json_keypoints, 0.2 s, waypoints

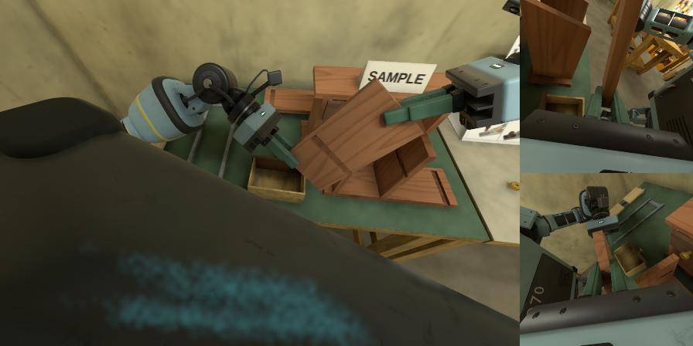R 428 -33 324, -25 81 -53, 94 8 -33, 16. L 373 86 198, -9 -88 -47, -94 -8 33, 16. Base. Head 28 58. Camera 123 32 535, 47 25 -85, 47 -88 0
{"right": {"points": [458.3, -129.8, 387.7, 411.1, -34.5, 329.4, 444.6, -31.7, 317.6]}, "left": {"points": [383.9, 191.6, 254.1, 356.3, 84.9, 203.4, 389.9, 87.8, 191.7]}, "base": [0.0, 0.0, 0.000], "head": [0.489, 1.013]}

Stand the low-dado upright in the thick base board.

{"right": {"points": [458.2, -129.9, 388.0, 417.9, -33.9, 327.3, 438.1, -32.3, 320.2]}, "left": {"points": [383.7, 192.1, 253.3, 343.1, 84.0, 207.8, 403.1, 88.9, 187.1]}, "base": [-0.1, 0.0, 0.000], "head": [0.492, 1.012]}
